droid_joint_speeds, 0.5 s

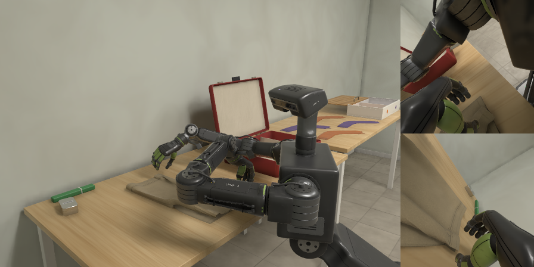R joints 71 50 -51 69 97 -59 -57, 649 -312 62, 41 4 -91, 48 84 25, 46, tips 15 16 124, 21 77 125, 4 77 125, -13 77 122, -28 80 109. L joints 92 -2 -79 103 104 -65 -16, 237 -178 69, 0 1 -100, 50 87 1, 46, tips 15 -16 124, 21 -77 125, 4 -78 125, -13 -78 122, -27 -80 109. Torso joints 222. Base. Camera 98 1064 628, 24 -93 -26, -97 -25 -2

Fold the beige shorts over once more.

[0.12, 0.02, 0.01, -0.01, 0.01, -0.12, 0.04, 0.52, 0.000, 0.000, 0.000, 0.000, 0.000, 0.000, 0.000, 0.000, 0.000, 0.000, 0.000, 0.000, 0.000, 0.000, 0.000, 0.26, -0.02, -0.04, -0.07, 0.26, 0.09, -0.04, 0.52, 0.000, 0.000, 0.000, 0.000, 0.000, 0.000, 0.000, 0.000, 0.000, 0.000, 0.000, 0.000, 0.000, 0.000, 0.000, 0.000, 0.000, 0.000, 0.000]
